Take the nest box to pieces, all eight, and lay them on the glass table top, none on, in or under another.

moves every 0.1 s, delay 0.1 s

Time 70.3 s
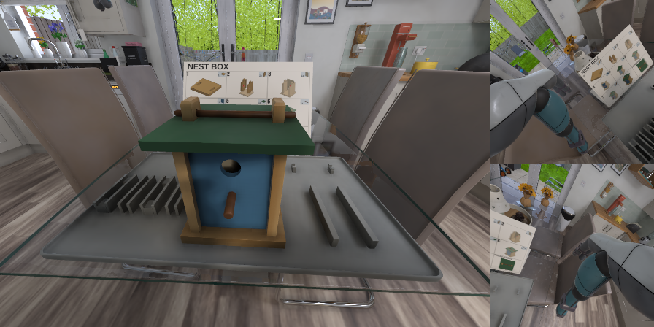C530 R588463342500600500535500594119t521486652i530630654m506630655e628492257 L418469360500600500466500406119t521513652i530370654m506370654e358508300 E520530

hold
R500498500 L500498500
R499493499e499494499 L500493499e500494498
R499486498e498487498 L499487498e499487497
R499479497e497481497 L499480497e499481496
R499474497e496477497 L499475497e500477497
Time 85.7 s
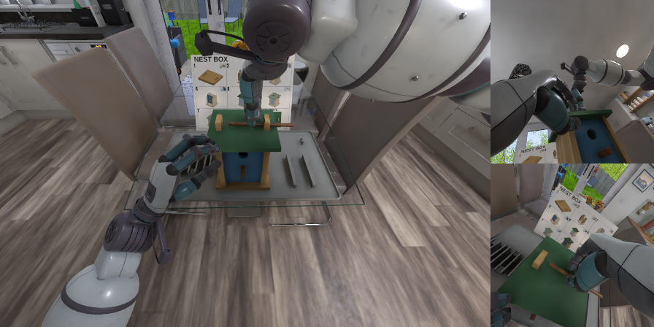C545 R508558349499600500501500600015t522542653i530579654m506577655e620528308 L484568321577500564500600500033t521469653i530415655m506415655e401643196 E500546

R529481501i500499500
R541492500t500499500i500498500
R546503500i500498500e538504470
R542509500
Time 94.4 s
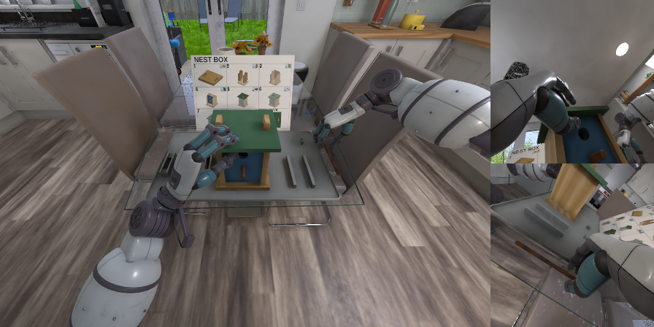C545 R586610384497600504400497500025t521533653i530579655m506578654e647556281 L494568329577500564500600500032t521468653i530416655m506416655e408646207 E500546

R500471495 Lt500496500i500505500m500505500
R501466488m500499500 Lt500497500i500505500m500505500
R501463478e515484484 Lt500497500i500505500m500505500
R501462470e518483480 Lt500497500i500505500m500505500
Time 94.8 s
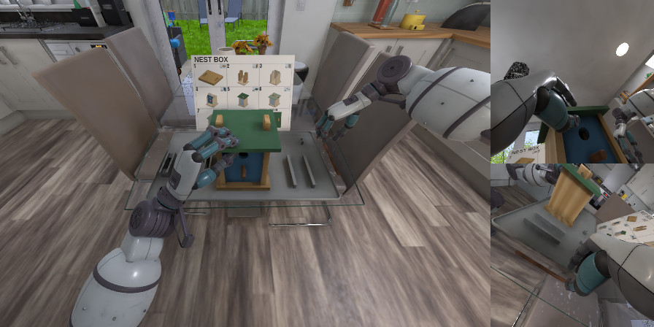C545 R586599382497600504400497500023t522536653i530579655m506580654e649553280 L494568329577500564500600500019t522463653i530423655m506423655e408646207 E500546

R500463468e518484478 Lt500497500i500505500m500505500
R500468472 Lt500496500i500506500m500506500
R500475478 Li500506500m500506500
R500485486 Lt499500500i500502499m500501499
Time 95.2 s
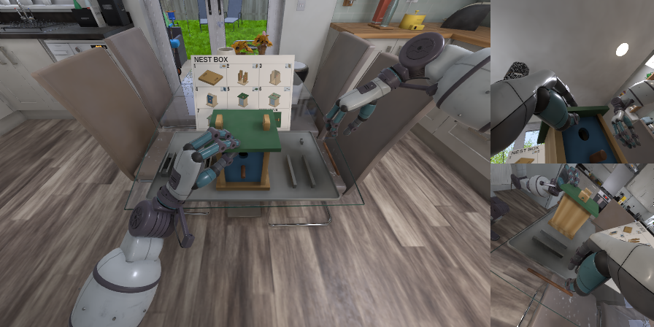C545 R586585370497600505400497500022t522536653i530579655m506579654e656546271 L494567329577500564500600500010t522459653i530429655m506429655e408646207 E500546

R500493494 Lt500491497i500507497m500503497
Lt502480493i499513494m500506496
Lt503474491i499517493m501509496
R500500500 L500501500t503476491
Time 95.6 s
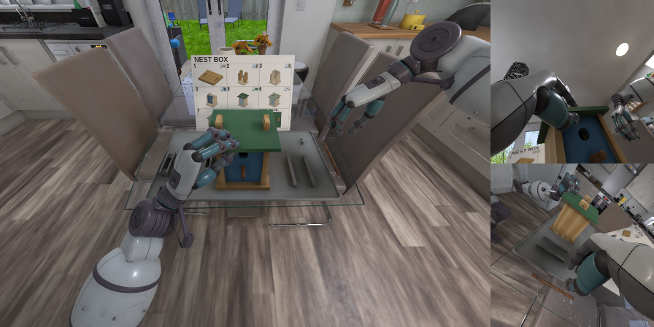C545 R586580366497600504400497500022t522536653i530579655m506579654e657545269 L494567329577500564500600500007t522457653i530430655m506429654e408646207 E500546

Lt503476491i500517493m501509496
hold
L500501500500500499500i500518493
L500501500503500498500
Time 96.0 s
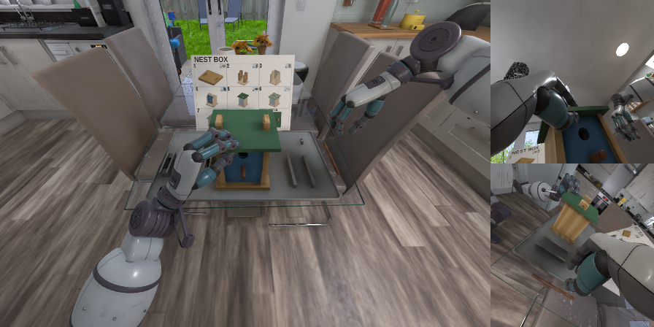C545 R586580366497600504400497500022t522536653i530579655m506579654e657545269 L494568329577500564500600500006t522457652i530430654m506430654e408646207 E500546

L500501500506500496500
L500500501509500494500
L500499500511500494500
L500498501510500495500e539508501
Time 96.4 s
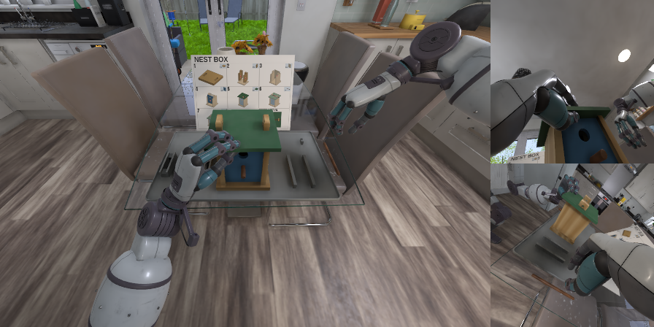C545 R586580366497600504400497500022t522536653i530579655m506579654e657545269 L494567329577489564506599509006t523456652i531430655m506430654e421650205 E500546

L501495500507500496500
L500491500504500497500
L500488500
L500486500
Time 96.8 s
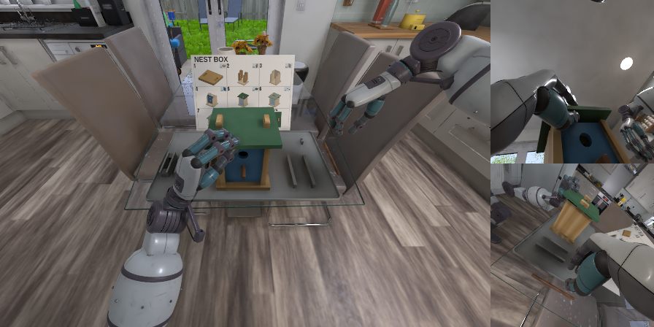C545 R586580366497600504400497500022t522536653i530579655m506579654e657545269 L494565329576480563511598517006t523456652i531429655m506430654e433652205 E500546

L500486500
L500484500e491498510
L500482500e489498512
L500480500t500478492i498520491
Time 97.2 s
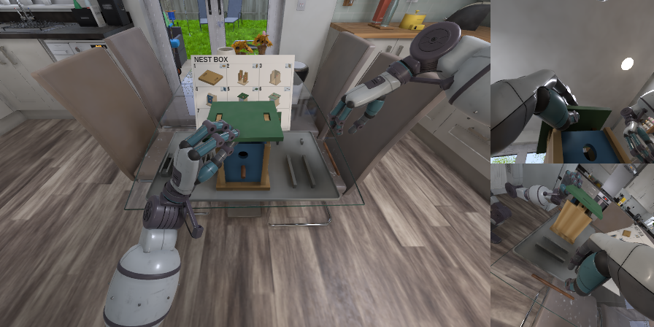C545 R586581366497600504400497500022t522536653i530579655m506579654e657545269 L494559329576481562511598517006t523456652i531429655m506430654e430652209 E500546

L500480499
L500486499
hold
hold
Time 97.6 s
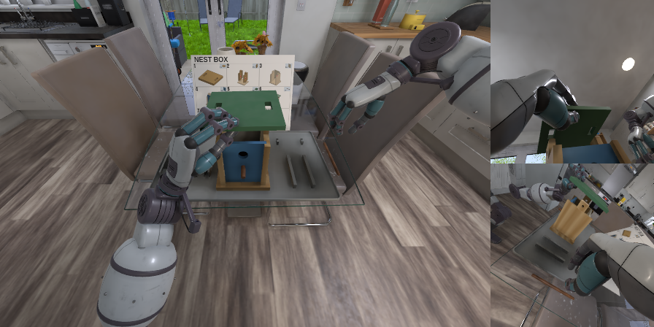C545 R586581366497600504400497500022t522536653i530579655m506579654e657545269 L494553329576481562511598517005t523456652i530429655m506430654e426651214 E500546

L500500500
hold
Rt500499500i500503500
Rt499489503i498515503m501492495
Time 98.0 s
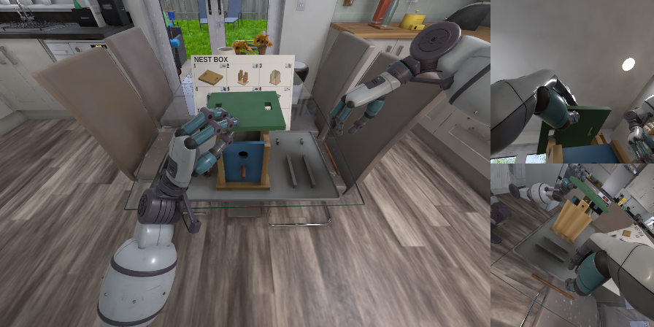C545 R586581366497600504400497500022t522536653i530579655m506579654e657545269 L494553329576481563511598517005t523456652i530429655m506430654e426651213 E500546

Rt499471503i495533502m502478472
Rt500460500i494541499m502476453
Rt501463496i494532495m503487450
Rt501476496i496518496m501497473
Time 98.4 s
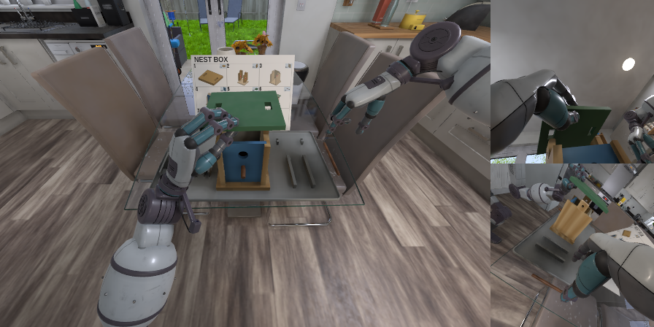C545 R586581366497600504400497500063t521503656i525618656m508554615e657545269 L494553329576481563511598517005t523456652i530429655m506430654e426651213 E500546

Rm500499490
Ri499503499m500500495
hold
hold
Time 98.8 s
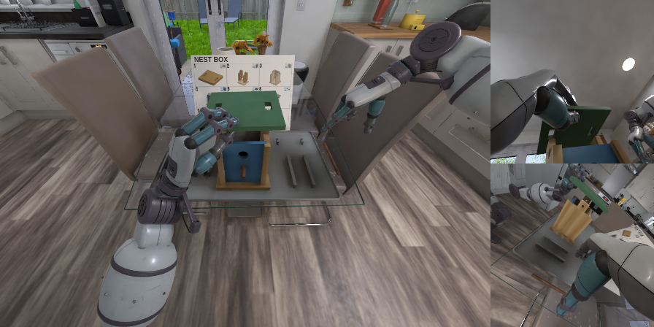C545 R586581366497600504400497500085t522486652i522629653m509554595e657545269 L494553329576481563511598517005t523456652i530429655m506430654e426651213 E500546

Rt500507502i500491502 L487499503
Rt500510501i500487502 L473498506e484497502
Rt500513501i500486501 L458498509500500500500e476495502
Rt500511500i500489500 L449498511499500500500e483496502
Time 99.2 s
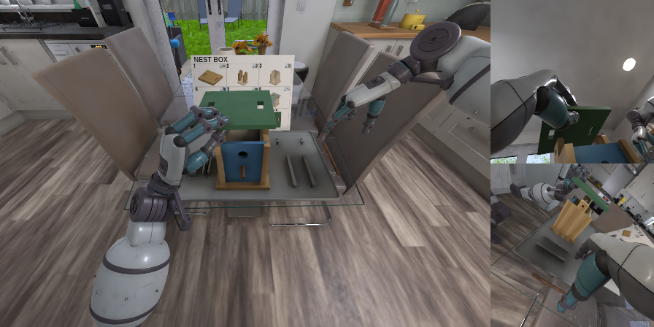C545 R586581366497600504400497500072t522494654i522619655m509554593e657545269 L487552330576481562511598517005t523456652i530429655m506430654e423651214 E500546

Rt500510500i500490500 L444498512498500500500e486496502
Rt500510500i500490500 L444498512498500500500e490497504
Rt500511500i500489500 L444498513e491497506
R498500498t500511500i500489500 L444498513499500500500t499478492i499521491m500508497e487495507
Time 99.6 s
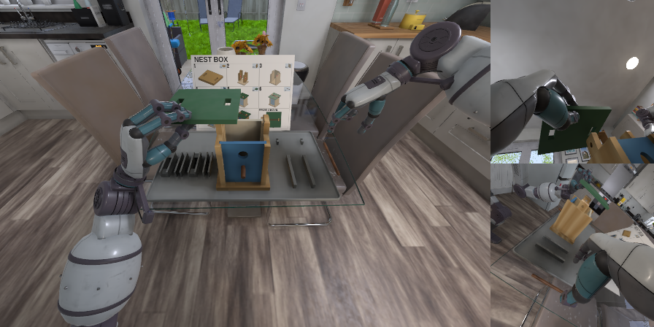C545 R586581366497600504400497500052t522508653i522605655m509554593e657545269 L465552335576483562510598514005t523456652i530429655m506430654e415649215 E500546

R491497491501500500500t500510500i500489500 L444498514498500500500e488496510
R482493481503500500500t499510500i500490500 L444498514498500500500e491496513
R471488470505500499500t500509500i501490500 L445500518498500500500e488495516
R465485462506500499500t500509500i500495500 L447502523498500501500e479490518
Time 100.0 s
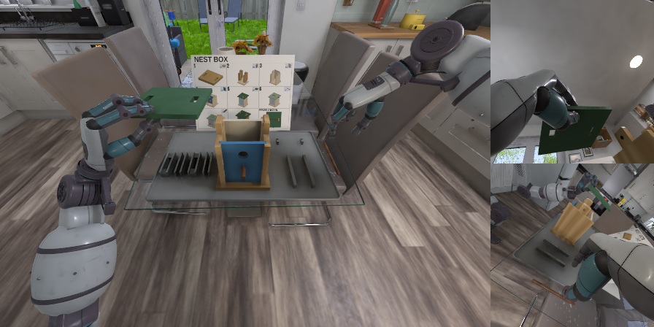C545 R581579362497600506400497500032t521520653i522591655m509554593e659545267 L443551340577485563510599511005t523456652i530429655m506431655e410647218 E500546

R461484459506500500500t500510500i500495500 L451506530498499501500e485491526
R460483459506500501500t500499500i500499500 L456509536497499502500e493492533
R460485459506500500500t500505499i501491499m500500498 L465512543497499502500
R461485458506500500500t500501500i500499500m500501500 L472514548497500503500
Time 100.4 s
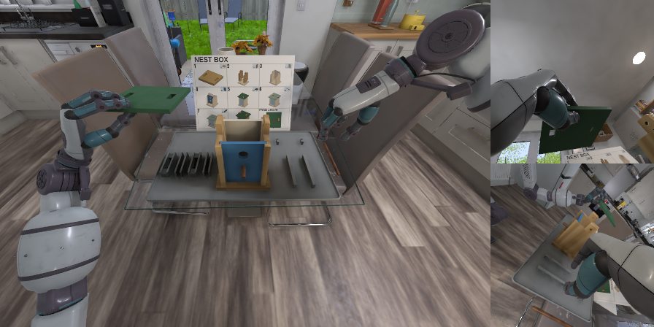C545 R565572346499599515400499500023t521527653i522586655m509554593e663542260 L424554353577489563508599508005t523456652i530429655m506431655e404643228 E500546

R460485458505500500500t500505500i500499500m500500501 L480517551497500504500e485484536
R459485459505499501500t501506499i501496499m500500501 L485518552496499504500
R456488462506499501500t501515497i502485497m500500496e496492507 L492520553496499504500
R453493467506500500500t500501500i500501500m499500500 L496520554496499504500
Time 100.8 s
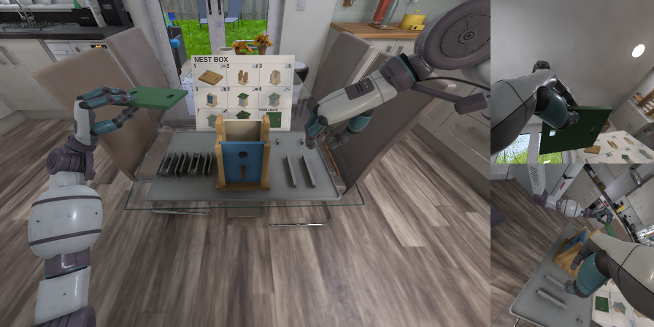C545 R549566330500597523400500500014t522533653i523581654m509554593e664540258 L416561373577496563503600503005t523456652i530429655m506431655e400637244 E500546

R449501475505500500500t499496501m500500501 L498521555497499504500e496482539
R446509483504500501500 L498521555497499504500e497480539
R445516493503499501500i499503501 L498522554496499505500
R445519500503499501500 L498522552496499505500
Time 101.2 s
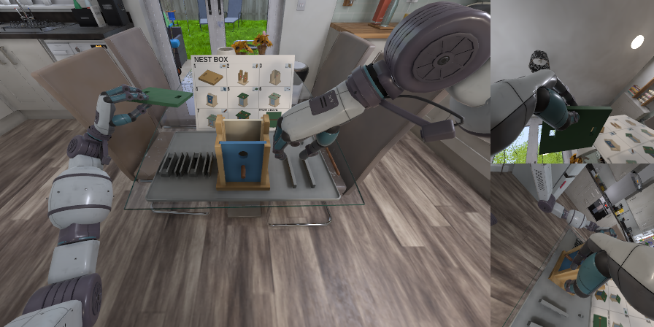C545 R529567322501595530400500501016t521533653i523583654m509554593e658539268 L415570395578502563498600499005t523456652i530429655m506431655e399630260 E500546

R447522503503500500500e464511547 L500526548495499506500
R449522504503500500500e464511543 L502531541494499507500
R458518503e468510534 L505536528492499509500t498479492
R469513502502500501500e475510524 L506539515491499511500
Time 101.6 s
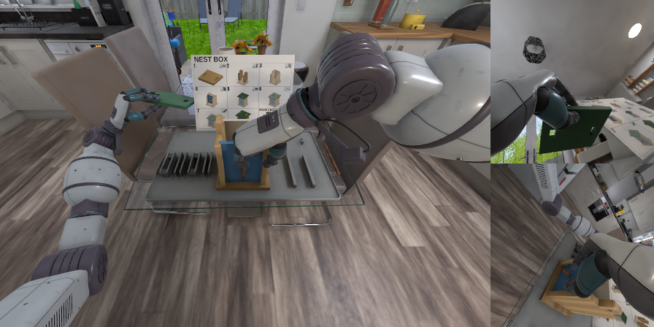C545 R508576323501594533400501500016t521532653i523584655m509554593e644543287 L415581413577513563490599492006t523456652i530429655m506430655e399621274 E500546

R484507501e486506512 L507537505490499513500
R494503501 L506532501490499513500
L504525499491499512500
L504522499491500512500
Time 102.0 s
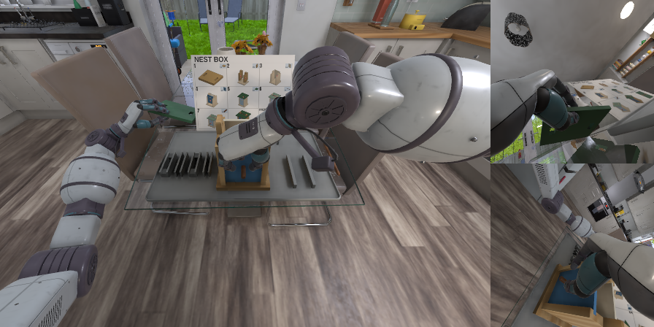C545 R501578324501594534400500501016t521532653i523584655m509554593e637546294 L417596416573533560475594479006t521458653i530432654m506431654e394618274 E500546

R500500500 L503518500492500510500t501475491i499516493
L502514500493500509500
L501509500
L500503500497500503500i500513495m500506498
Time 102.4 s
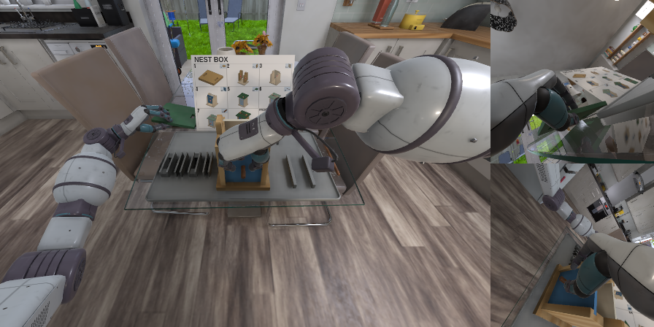C545 R501578324500594534400500501016t521532653i523584655m509554593e638546294 L418603415567548556463588470008t520461653i529434653m506432654e389616272 E500546

hold
hold
hold
R501508504 L501501500497500504500t501486496i500506497m500503498
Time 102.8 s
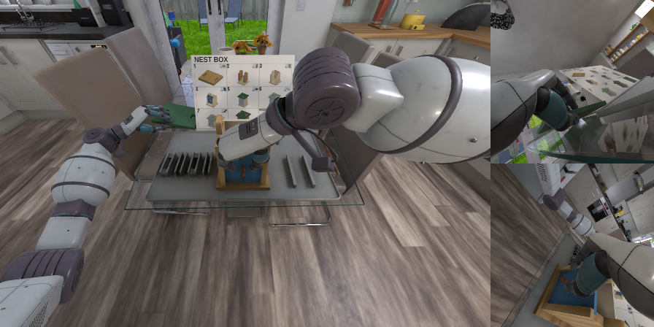C545 R501578324500594534400500500016t521532653i523584655m509554593e637546294 L418604415567548556463588470008t520461653i530434653m506431654e388616272 E500546

R501517508 L502502500494500506500t499500500i499500500m500501500
R501521510 L502502500493500508500t500500499i500499500m500499500e481486498
R500519509 L502502500492500509500t500499499i500499500
R500515508 L501500497493500508500t501498500i500499500m500499500
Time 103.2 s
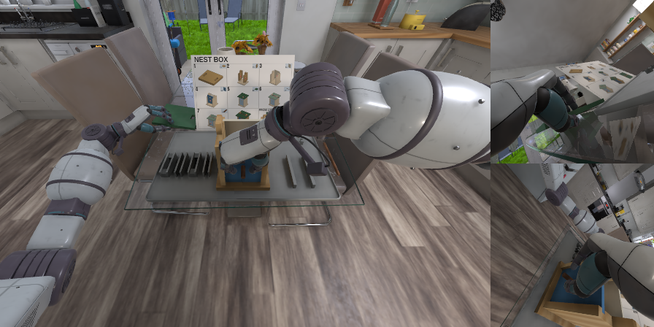C545 R502585327500594534400500501016t521532653i523584655m509554593e638549293 L418605415564556553457583464014t520466654i530433654m506430654e385613271 E500546

R500514506 L502499495495500506500t500498500i500499500m500499500
R500509504 L501499493496500505500t500500499i500496500m500495500
L501499493496500504500t500502498i500488500m500489499
L499499492496500504500t501503499i500484500m500488500
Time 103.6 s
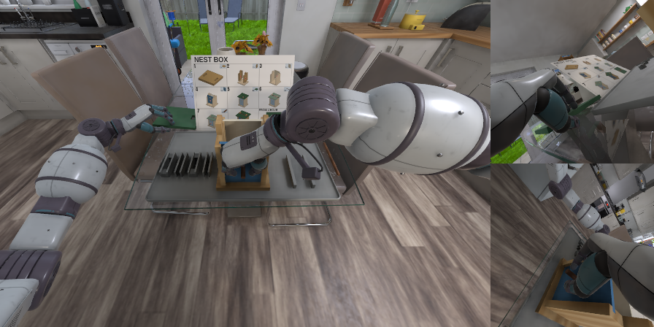C545 R502589329500594534400500500016t521532653i523584655m509554593e637552293 L419605413559565549450576458020t520468654i530428654m506426654e379610269 E500546

L500499493497500504500i500487500m500493500
L500499495t501501500i500496501
Li500501501
Lt500498500
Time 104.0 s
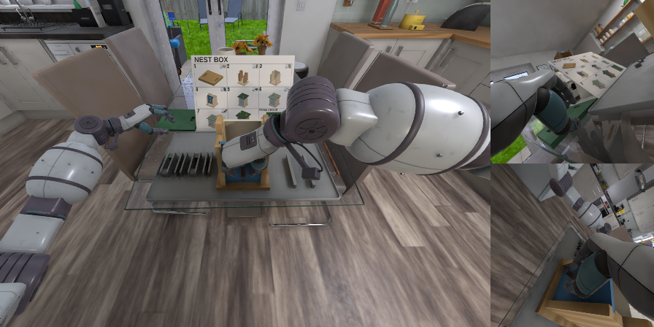C545 R502589329500594534400500500016t521532653i523584655m509554593e637552293 L419605411555569547447572456034t521470653i530415654m505417654e375608268 E500546

Lt500497500i500502500
hold
Rt500504500i500496500 L500496497499500501500
Rt500506500i500495500 L499491491498500502500
Ri501494500 L499482486496499504500
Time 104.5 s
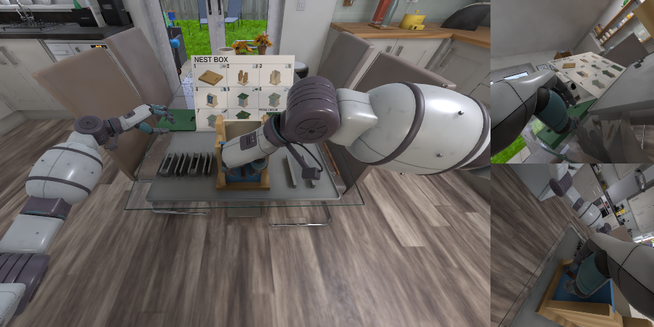C545 R502589329500594534400500500015t521533653i523583655m509554593e637552293 L419605410555569546447572456030t522467653i530417655m505417654e375607267 E500546

Rt500504500i501494500 L502474485493496507500
Rt500504500i501494500 L505466487490492509500
Rt500504500i500495500 L508462489489490511500
Rt500504500i500494500 L510461490488490511500e469453501
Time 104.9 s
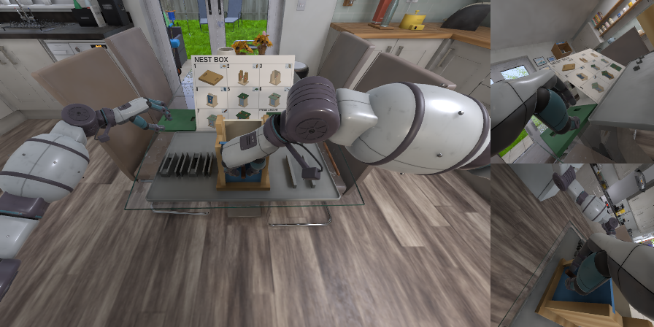C545 R502589329500594534400500500005t521539653i524576655m509554593e638552293 L419596405546578542444563446030t522467653i530417655m505417654e365599263 E500546

Rt500504500i501495500 L510461490488491511500e476454507
Rt500501500i500498500 L508466491489491510500
Rt501505498i501495498m500500499 L505473493492492508500
Rt501509497i501491496m500500496 L503483496495495505500
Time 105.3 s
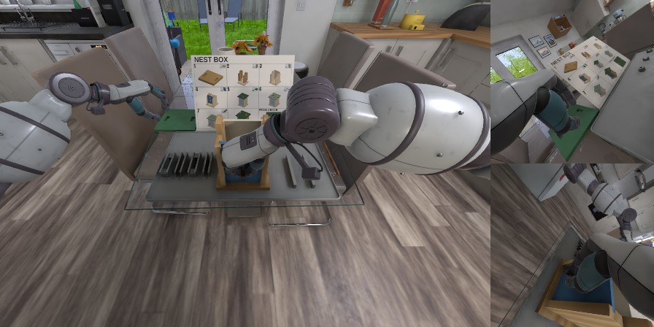C545 R502589329500594534400500501001t521542654i524572656m509554593e637552293 L422582401528590534444544430030t522467653i530417655m505417654e355582265 E500546

Rt501512497i502488496 L501492498
Rt501511497m500500496
Rm500500496
Rm500500496
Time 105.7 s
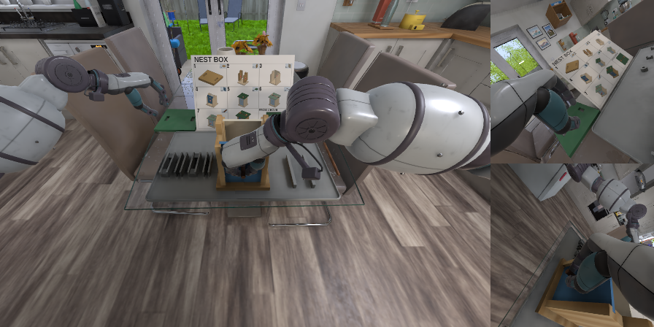C545 R502589329500594534400500501000t521543653i524571655m509554589e637552293 L422578399523592531445538426030t522467653i530417655m505417654e354578267 E500546

Rm500500496
hold
R500500499m500500496
R500500493
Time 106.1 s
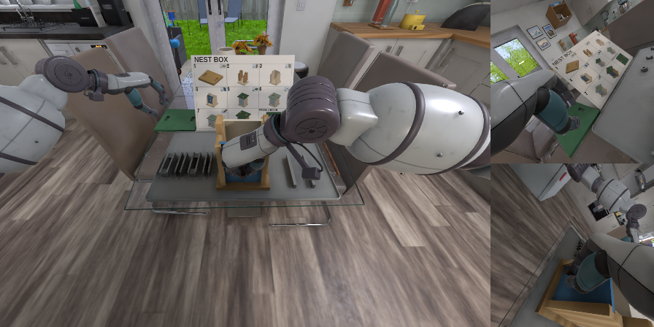C545 R502589329500594534400500501000t521543653i524571655m509554584e637552293 L422578399523592531445538426030t522467653i530417655m505417654e354578267 E500546

R500500487m500500496
R500500483
R502500482m500501498e503496497
R510499484498501500500
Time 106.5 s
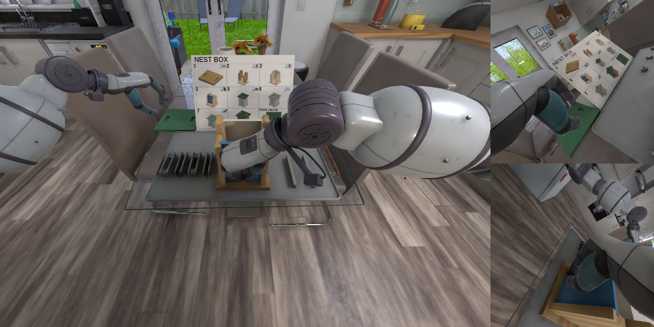C545 R502589325500594534400500500000t521543653i524571655m509555579e638552292 L422578399523592531445538426030t522467653i530417655m505417654e354578267 E500546

R521498486495503500500
R537496492491505501500
R550496498489507501500
R557495503487508501500 L501500500
